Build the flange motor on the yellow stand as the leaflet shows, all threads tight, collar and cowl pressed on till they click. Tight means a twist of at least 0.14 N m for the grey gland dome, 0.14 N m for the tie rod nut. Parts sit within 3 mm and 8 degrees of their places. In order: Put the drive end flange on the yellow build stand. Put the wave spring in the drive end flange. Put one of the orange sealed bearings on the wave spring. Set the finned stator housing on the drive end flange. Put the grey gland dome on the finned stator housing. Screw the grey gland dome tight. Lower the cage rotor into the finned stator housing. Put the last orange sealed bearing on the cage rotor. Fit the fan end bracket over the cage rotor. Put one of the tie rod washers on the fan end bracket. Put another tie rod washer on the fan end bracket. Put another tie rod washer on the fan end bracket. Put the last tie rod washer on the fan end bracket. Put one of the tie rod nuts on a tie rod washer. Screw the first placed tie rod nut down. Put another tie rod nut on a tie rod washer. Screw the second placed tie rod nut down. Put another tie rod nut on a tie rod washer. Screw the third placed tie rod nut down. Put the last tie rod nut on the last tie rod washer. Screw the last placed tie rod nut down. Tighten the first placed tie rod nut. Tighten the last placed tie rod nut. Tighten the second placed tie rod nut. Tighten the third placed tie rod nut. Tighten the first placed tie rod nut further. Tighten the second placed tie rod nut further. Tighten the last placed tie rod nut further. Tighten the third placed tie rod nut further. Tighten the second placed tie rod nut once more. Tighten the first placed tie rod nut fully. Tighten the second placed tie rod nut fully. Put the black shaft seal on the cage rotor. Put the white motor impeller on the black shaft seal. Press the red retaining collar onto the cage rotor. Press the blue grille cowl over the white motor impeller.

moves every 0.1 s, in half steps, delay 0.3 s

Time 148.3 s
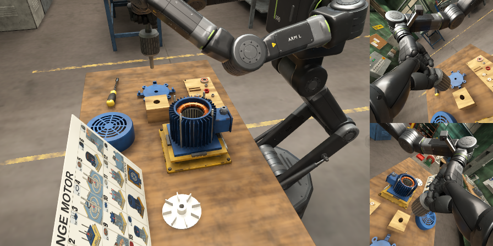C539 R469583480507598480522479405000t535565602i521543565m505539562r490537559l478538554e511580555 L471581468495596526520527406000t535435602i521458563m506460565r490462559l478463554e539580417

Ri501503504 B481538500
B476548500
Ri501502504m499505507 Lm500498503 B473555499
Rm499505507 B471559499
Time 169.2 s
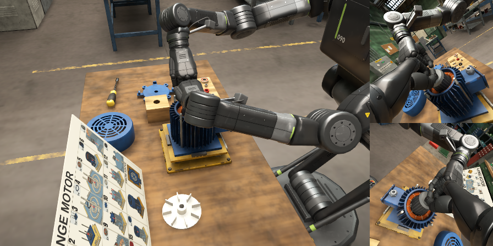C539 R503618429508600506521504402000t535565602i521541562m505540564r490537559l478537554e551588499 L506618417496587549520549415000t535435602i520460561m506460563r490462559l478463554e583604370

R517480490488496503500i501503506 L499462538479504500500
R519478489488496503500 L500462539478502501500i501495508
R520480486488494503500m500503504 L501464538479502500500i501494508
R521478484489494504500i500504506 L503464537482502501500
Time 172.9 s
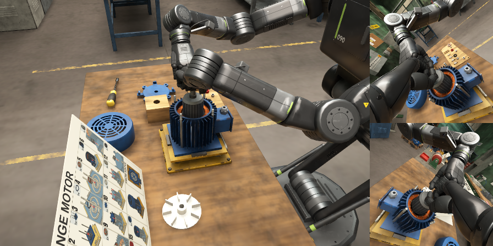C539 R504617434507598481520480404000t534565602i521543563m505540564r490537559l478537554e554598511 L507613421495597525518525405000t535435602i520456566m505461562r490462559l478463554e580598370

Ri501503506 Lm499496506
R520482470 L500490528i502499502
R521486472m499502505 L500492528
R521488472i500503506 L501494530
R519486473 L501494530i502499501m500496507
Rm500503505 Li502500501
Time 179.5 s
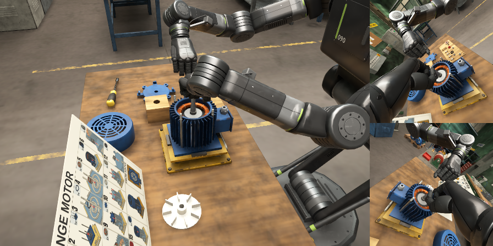C539 R503614446505598482523481404000t534565602i521543566m505540564r490537559l478537554e554597519 L509611409495597522518523404000t534435602i520456566m505459564r490462559l478463554e583596362

Li500501499
Li500501499
hold
hold
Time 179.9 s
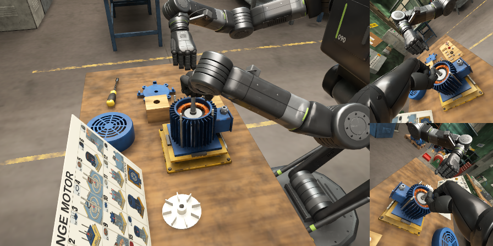C539 R503613448506598482523481404000t534565602i521543565m505540564r490537559l478537554e554596520 L510609407496597522518523404000t534435602i520457565m506460564r490462559l478463554e583595362

Li500500499
Rt500499502i499497503
Rt499488511i499493523m500498511r500501500
Rt496466522i500511551m500510540r500501501l500500501
Rt490441521i504550557m500541557r500502504l500501503
Rt486446512i504567538m501565547r500501504l501500503
Rt485461501i503552509m501556521r500501505l501501504
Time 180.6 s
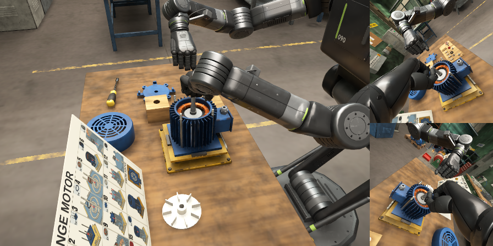C539 R503613448506598482523481404000t535557609i520536577m505538571r490538559l478537554e554596520 L510609408496597522518523404000t534435602i521458564m506460564r490462559l478463554e583595362

Rt489476496i501524497r500501504
Rm500511499
hold
hold
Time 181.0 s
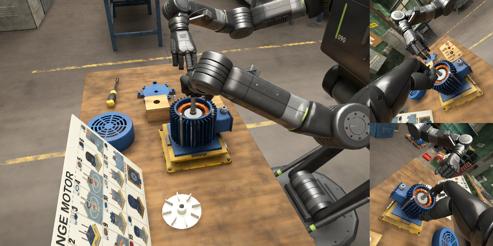C539 R503613448506598482523481404081t522501627i524598627m506596626r490539563l479538558e554596519 L510609408496597522518523404000t534435602i521458564m506460564r490462559l478463554e583595362

hold
R507506519500512500500t500501500i500501499m500499500 L516500479497488499500
R512516541503524501500t500504501i500498500m500497500 L532502456493474500500
R519530572505542501500t500506502i500499500m500498500 L553506423488458495500
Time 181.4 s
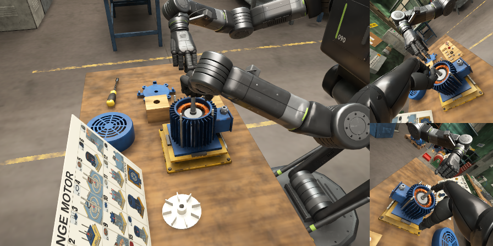C539 R503613448506598482523481404096t515488623i524604625m506606625r490540566l479539559e554596519 L510609408496597522518523404000t534435602i521458564m506460564r490462559l478463554e583595362

R522538591505554501500t500513503i500498501m500495501r500501499l500501499 L566508407484446493500
R525550608506562499500t500504500i500501499m500495500r500501500l500501500 L573510394483440491500
R524556611508566498500t500503500 L567508399485442490500
R524560613507568496500t500500499i500500499m500496500l500500501 L553508416488454491500
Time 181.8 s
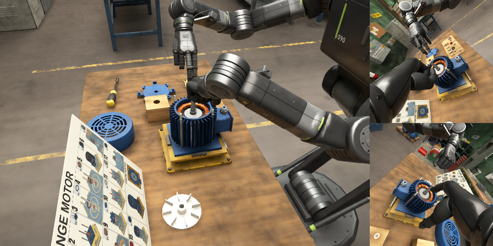C539 R504616455503599483507483402095t515491624i524599626m506604625r490540566l479539559e558602530 L515610399494598517534518408000t534435602i521458564m506460564r490462559l478463554e591600353

R523558609507568496500t500503499i500497499m500495500 L535508445492470493500
R524560613506568494500i500496500m500495500 L516504472
R526564617506568494500t500504500i500494500m500495500 L506500490499496498500
R528564617506568494500t499505500i500495500m500495500
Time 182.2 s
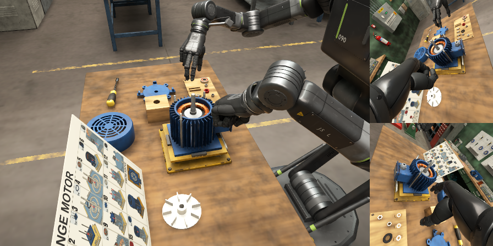C539 R509629481497599489457489411085t515498625i524598626m506598625r490541566l479540560e580610558 L530612378496600503569505428000t534435602i521458564m506460564r490462559l478463554e611602336

R530562617505568493500t500506500i500493500m500495500
R528556613505566493500t500505500m500495500
R526556614505568493500t500505500i500495500m500495500
R524552606502564492500t500505500i500495500m500495500
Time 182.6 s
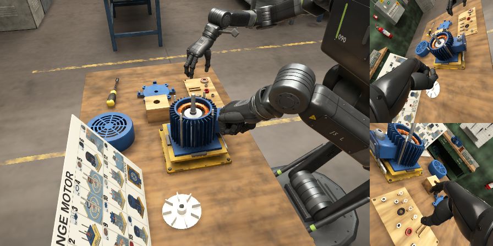C539 R513641502497600494423494437075t515502624i524592626m506593625r490541566l479539560e594608570 L531613376497600502572504431000t534435602i521458564m506460564r490462559l478463554e612602335

R521548596500560493500t500505500i500495500m501495500
R515536574501546495500t500504500i500495500m501495500
R512526549502532496500t500503500i500499500m500498500
R507514524502516496500t500512499i500494500m500494499r500500498l500500498
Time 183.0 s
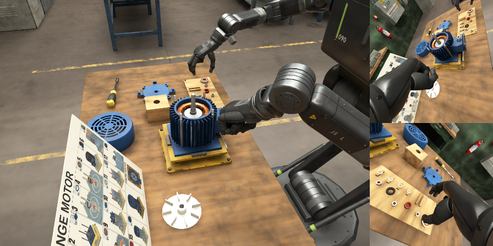C539 R518653526500600497402499478062t515509624i524586625m506586625r490541566l479539560e607604578 L531613376497600502572504431000t534435602i521458564m506460564r490462559l478463554e612602335

Rt500501500i500498500m500498500r500499500l500499500
Rt500506500i500496500m500496500l500500499
R501498497500500500500t500495501i500501500m500501501l500500501
Rm500501500
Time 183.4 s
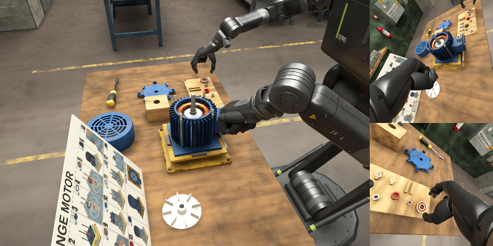C539 R520659537502600498400502502052t515515624i524581626m506582625r491541565l479539559e612604580 L531613376497600502572504431000t534435602i521458564m506460564r490462559l478463554e612602335

Rt500496500
Ri500501500
hold
R501498497
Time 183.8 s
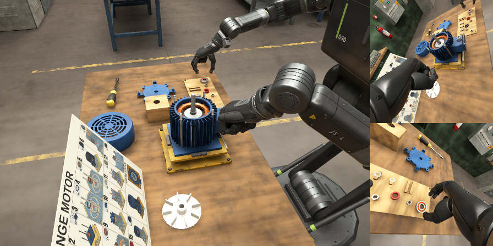C539 R520659537502600498400502503051t515514625i524580626m506580625r491540566l478539560e612604579 L531613376497600502572504431000t534435602i521458564m506460564r490462559l478463554e611602335

R500498496 L501500497
hold
hold
hold
hold
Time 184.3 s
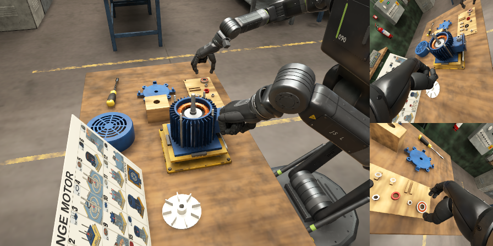C539 R520659537502600498400503503052t515514624i524580626m506580625r491540566l478539560e611604579 L531613375497600502572504431000t534435602i521458564m506460564r490462559l478463554e612602335

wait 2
R502514499
R503530498
R502544496
R502544496
R502536496
R503524498
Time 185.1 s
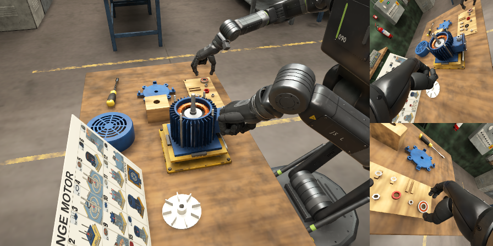C539 R520662537502600498400503503052t515514624i524580625m506580625r491540566l478539560e612606578 L531613375497600502572504431000t534435602i521458564m506460564r490462559l478463554e612602335

R503512498
hold
R502502499
Rt500503500i500497500m500497500
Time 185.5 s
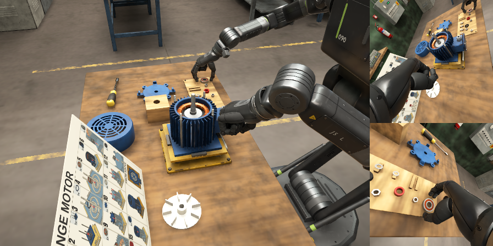C539 R521670536502600498400502503052t515514624i524580625m506580625r491540566l478539560e613610576 L531613375497600502572504431000t534435602i521458564m506460564r490462559l478463554e612602335

Rt500508500i500492500m500492500
Rt500503500i500499500m500499500
Rt501509499i500496499m500498499r499501499l501500499
Rt501514498i500494499m500495499r500500497l501500497
Rt501516497i499493499r500500497
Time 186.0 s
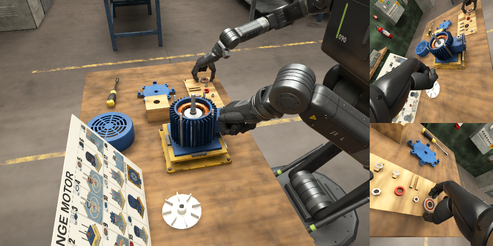C539 R521670536502600498400502503045t515516624i524576626m506576625r491540566l478539560e613611576 L531613375497600502572504431000t534435602i521458564m506460564r490462559l478463554e612602335

Rt501513498i499494500m500494499r500500497l501500497
Rt501511498i499494499m500494499r500500497l501500498
Rt501511498r500500497l501500498 L500498500
R502498499t501512498i500493499m500493499r500500497l500500498 L500496500
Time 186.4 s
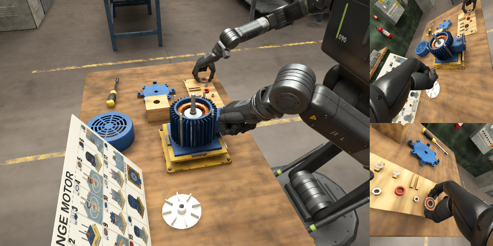C539 R521670536502600498400502503034t515524623i523573625m506573625r490540563l479539557e613611576 L531613375497600502572504431000t534435602i521458564m506460564r490462559l478463554e612602335

R500482493r500500497l500500498 L502484499
R499464482 L503470498
R495452464t501513497r500501498l500501498 L505464497
R493450444 L507466496
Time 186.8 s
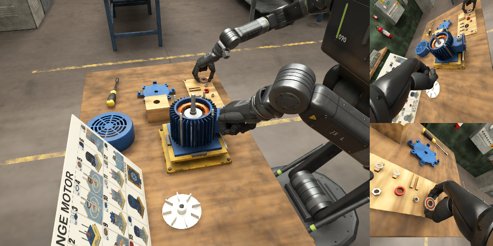C539 R521670536502600498400502503034t515524624i524572625m507573625r491540560l479539555e613611576 L531613375497600502572504431000t534435602i521458564m506460564r490462559l478463554e611602335

R489446416 L504480495
R485442398r499501499l500501499
R482438384 L501498497
R480436378
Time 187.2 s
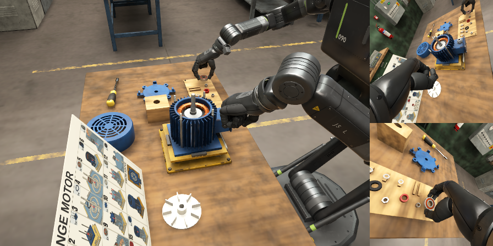C539 R520661527502600498400502503033t515524624i524572625m507572625r491540557l479540552e607613572 L532606375497600502572504431000t534435602i521458564m506460564r490462559l478463554e610599335

R479436376m499493498r500502499l500501499
R478438381
R480434380
R482432381
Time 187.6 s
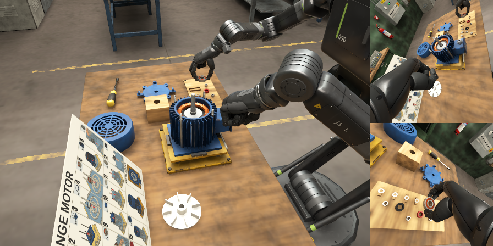C539 R516649504502600498400502503033t515524624i524572625m507572625r490541557l478541551e591622556 L532606375497600502572504431000t534435602i521458564m506460564r490462559l478463554e610599335

R483430378
R484430376e422470385
R483432378e432460389
R481432382
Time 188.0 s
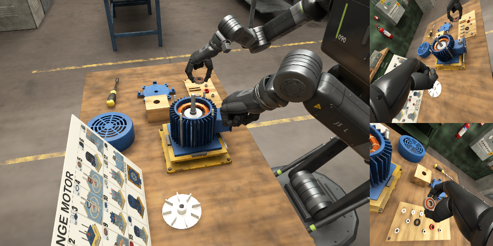C539 R512637482503600498400503503033t515524624i524572625m506572625r490543556l478542551e577623539 L532606375497600502572504431000t534435602i521458564m506460564r490462559l478463554e610599335

R486430383e445436400
R491432388e444412424
R493440403e450402446
R494452421e462408457 L502498503
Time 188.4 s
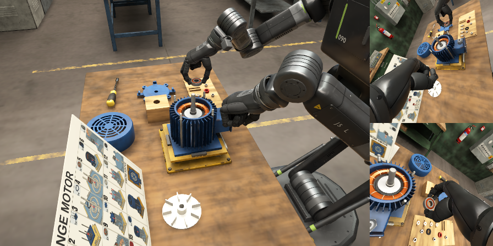C539 R508623457503600498400503503033t515524624i524572625m506572625r490543556l478542551e563615515 L532606375497600502572504431000t534435602i521458564m506460564r490462559l478463554e610599335

R493466439e475426464
R492478454e486446471
R495498468e491466484
R498514480e495480496
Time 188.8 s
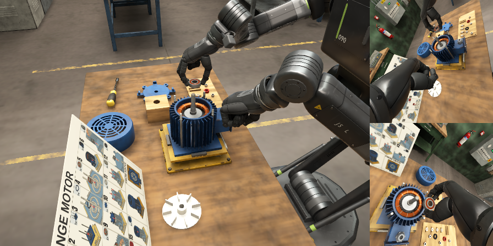C539 R506611434502600499400502503033t515524624i524572625m506572625r490543556l478542551e552593500 L532606374497600502572504431000t534435602i521458564m506460564r490462559l478463554e610599335

R501516495e498494501
Re499498503
hold
R501496502
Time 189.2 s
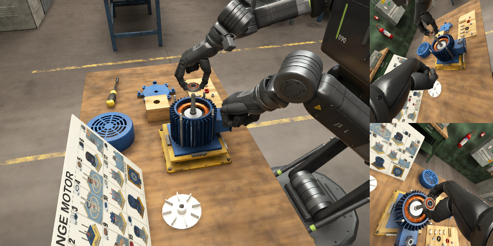C539 R505611428503600498400503503033t515524624i524572625m506572625r490543556l478542551e551589498 L532606375497600502572504431000t534435602i521458564m506460564r490462559l478463554e610599335

hold
hold
hold
hold
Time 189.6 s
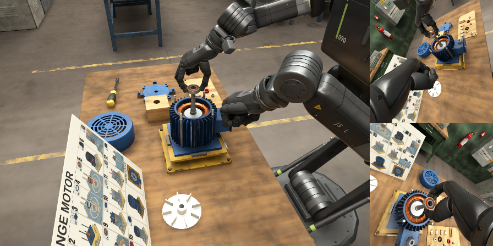C539 R505612428502600498400502503033t515524624i524572625m506572625r490543556l478542551e551588498 L532606375497600502572504431000t534435602i521458564m506460564r490462559l478463554e610599335

R503498505 L503496505
L501496506
R503498505
hold
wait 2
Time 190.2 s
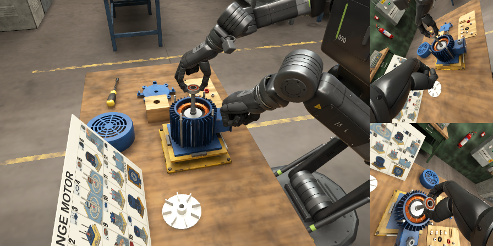C539 R505612428502600498400502503033t515524624i524572625m506572625r490543556l478542551e551588499 L532606375497600502572504431000t534435602i521458564m506460564r490462559l478463554e610599335

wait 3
R501506502
R502516499e499498503
R502522499e499496505
R501518502e498496508
R502512503e499500503
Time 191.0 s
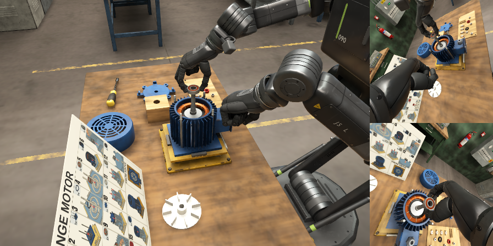C539 R505613428502600498400503503033t515524624i524572625m506572625r490543556l478542551e551589499 L532606375497600502572504431000t534435602i521458564m506460564r490462559l478463554e610599335

Re500500504
hold
R502498503
hold
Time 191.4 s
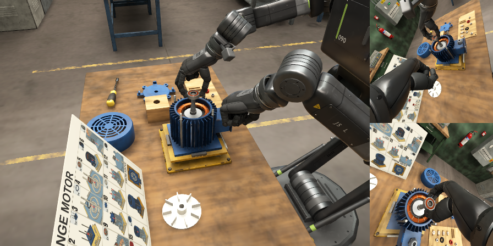C539 R505617427502600498400502503033t515524624i524572625m506572625r490543556l478542551e551588500 L532606375497600502572504431000t534435602i521458564m506460564r490462559l478463554e610599335

hold
R501514502t500512498i498493499m501493498
R501532502
R503542505
R503542505
R502534503
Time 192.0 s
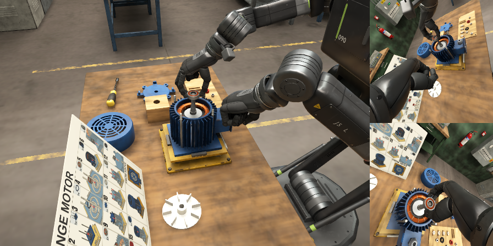C539 R505618427502600498400502503033t515524624i524572625m506572625r490543556l478542551e551589500 L532606375497600502572504431000t534435602i521458564m506460564r490462559l478463554e610599335

R501524502
R503518501
R503516501
R501514502
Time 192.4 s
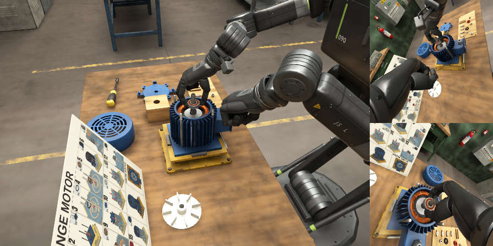C539 R505627428502600498400503503034t515523624i523571625m507572625r490543556l478542551e552594501 L532606375497600502572504431000t534435602i521458564m506460564r490462559l478463554e610599335

R502512503
R502508503
hold
Rt502513497i499494499
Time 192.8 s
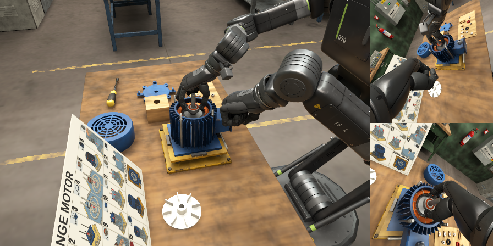C539 R505631428502600498400502503034t515523624i523571625m507572625r490543556l478542551e553596501 L532606375497600502572504431000t534435602i521458564m506460564r490462559l478463554e610599335

R502502503
hold
hold
hold
hold
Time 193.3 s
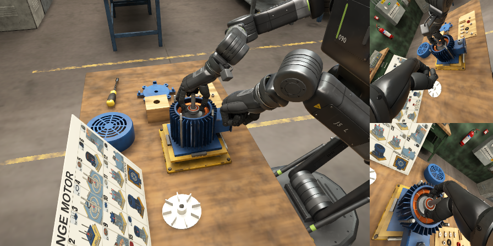C539 R505631428502600498400502503033t515523624i523571625m507572625r490543556l478542551e553596502 L532606375497600502572504431000t534435602i521458564m506460564r490462559l478463554e610599335

hold
R501498502500500500500
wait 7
Rt501509498i499496499m500495498
R501500502t500503500i500499500m500499500
R499502503t500499500i500501500m500501500
Rt500499500i500502500m500502500
Rt500499500i500502500m500502500
Rt500498500i500503500m500503500
